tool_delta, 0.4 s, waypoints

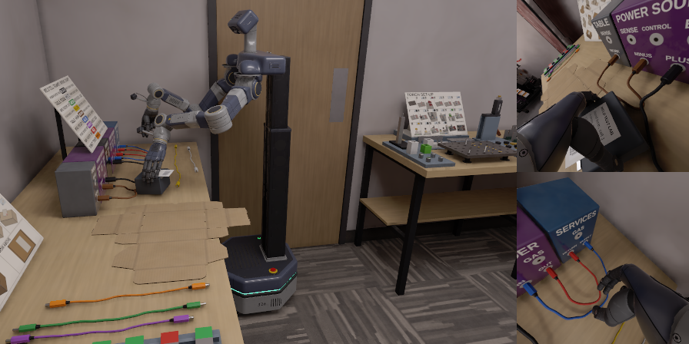R -579 525 1954, -1 92 -40, -47 35 81, 29, tips 15 25 125, 23 68 125, 6 69 126, -10 40 66, -22 39 59. L -445 595 1540, -7 100 1, 13 0 99, 96, tips 17 15 121, 21 -116 118, 3 -114 122, -13 -115 118, -28 -108 100. Base. Camera 667, 1 35 94, 100 -2 0

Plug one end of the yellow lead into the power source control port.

R499500499500500500501t500500500i500500500m500500500r500500499l500500500 L497499492501500498500t499463503i499520506m501514502r501507502l500501501 B500500500
